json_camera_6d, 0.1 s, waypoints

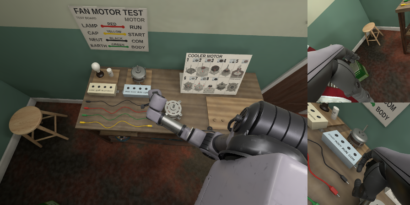R -10 -10 922, 1 43 90, -18 -89 42, 7, tips 15 30 109, 22 62 110, 5 43 74, -11 40 66, -27 38 60. L -314 637 536, 0 42 91, 91 38 -18, 96, tips 15 12 123, 26 -105 124, 5 -106 125, -16 -106 122, -40 -102 103. Base. Head -57 65. Camera 953, 0 -42 -91
{"right": {"position": [-0.010, -0.010, 0.922], "rotation": [-0.984, 0.167, -0.069, -0.180, -0.889, 0.422], "gripper": 0.007, "thumb": [0.015, 0.030, 0.109], "index": [0.022, 0.062, 0.110], "middle": [0.005, 0.043, 0.074], "ring": [-0.011, 0.040, 0.066], "little": [-0.027, 0.038, 0.060]}, "left": {"position": [-0.314, 0.637, 0.536], "rotation": [0.422, -0.822, 0.383, 0.906, 0.381, -0.182], "gripper": 0.096, "thumb": [0.015, 0.012, 0.123], "index": [0.026, -0.105, 0.124], "middle": [0.005, -0.106, 0.125], "ring": [-0.016, -0.106, 0.122], "little": [-0.040, -0.102, 0.103]}, "base": [0.000, 0.000, 0.000], "head": [-0.995, 1.134]}

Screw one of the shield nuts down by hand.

{"right": {"position": [0.006, -0.012, 0.927], "rotation": [-0.831, 0.504, -0.234, -0.556, -0.752, 0.355], "gripper": 0.007, "thumb": [0.015, 0.030, 0.109], "index": [0.022, 0.062, 0.110], "middle": [0.005, 0.043, 0.074], "ring": [-0.012, 0.040, 0.066], "little": [-0.027, 0.037, 0.059]}, "left": {"position": [-0.314, 0.637, 0.536], "rotation": [0.426, -0.823, 0.377, 0.905, 0.385, -0.181], "gripper": 0.096, "thumb": [0.015, 0.012, 0.123], "index": [0.026, -0.105, 0.124], "middle": [0.005, -0.106, 0.125], "ring": [-0.016, -0.106, 0.122], "little": [-0.040, -0.102, 0.103]}, "base": [0.000, 0.000, 0.000], "head": [-0.995, 1.134]}
